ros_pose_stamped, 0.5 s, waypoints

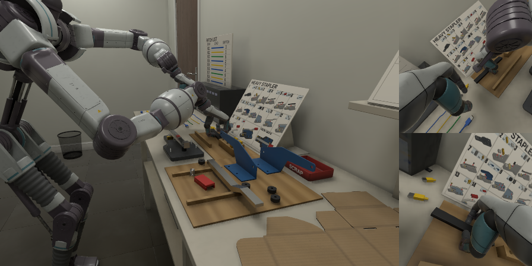R 787 -16 5, 0 0 -100, 100 3 0, 8, tips 24 37 133, 27 76 135, 9 54 82. L 669 135 135, 0 0 -100, -99 17 0, 13, tips 22 -35 154, 23 -81 155, 9 -54 93. Camera 534 -1143 385, 14 95 -30, 99 -14 0
right_pose: {position: {x: 0.7869, y: -0.0161, z: 0.0052}, orientation: {x: 0.698, y: 0.716, z: 0.000, w: 0.001}}
right_gripper: {position: 0.0080}
right_thumb: {thumb_x: 0.0241, thumb_y: 0.0366, thumb_z: 0.1330}
right_index: {index_x: 0.0267, index_y: 0.0758, index_z: 0.1349}
right_middle: {middle_x: 0.0090, middle_y: 0.0542, middle_z: 0.0822}
left_pose: {position: {x: 0.6692, y: 0.1348, z: 0.1350}, orientation: {x: -0.644, y: 0.765, z: 0.001, w: 0.003}}
left_gripper: {position: 0.0126}
left_thumb: {thumb_x: 0.0218, thumb_y: -0.0346, thumb_z: 0.1536}
left_index: {index_x: 0.0231, index_y: -0.0812, index_z: 0.1552}
left_middle: {middle_x: 0.0088, middle_y: -0.0540, middle_z: 0.0930}

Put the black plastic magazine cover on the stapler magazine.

right_pose: {position: {x: 0.7879, y: -0.0162, z: 0.0220}, orientation: {x: 0.698, y: 0.717, z: 0.000, w: 0.001}}
right_gripper: {position: 0.0000}
right_thumb: {thumb_x: 0.0243, thumb_y: 0.0402, thumb_z: 0.1318}
right_index: {index_x: 0.0275, index_y: 0.0720, index_z: 0.1336}
right_middle: {middle_x: 0.0090, middle_y: 0.0552, middle_z: 0.0792}
left_gripper: {position: 0.0131}
left_thumb: {thumb_x: 0.0219, thumb_y: -0.0344, thumb_z: 0.1536}
left_index: {index_x: 0.0230, index_y: -0.0816, index_z: 0.1552}
left_middle: {middle_x: 0.0088, middle_y: -0.0541, middle_z: 0.0931}
